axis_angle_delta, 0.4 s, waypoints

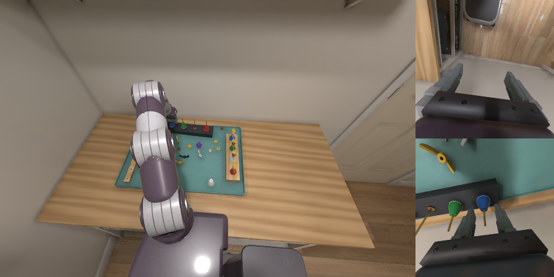R 203 -742 881, -2 -34 -94, 100 -7 0, 44. L 404 88 1074, 0 0 -100, 0 100 0, 94. Base. Head -86 52. Camera -53 -78 1588, 4 -61 -79, -100 -7 0

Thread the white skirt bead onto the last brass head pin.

right position: -0.8 1.0 6.9; rotation: 0.67 0.11 0.74 0.7
left position: 0.0 0.0 0.0
base: 0.0 0.0 0.0
head: 0.1 0.0
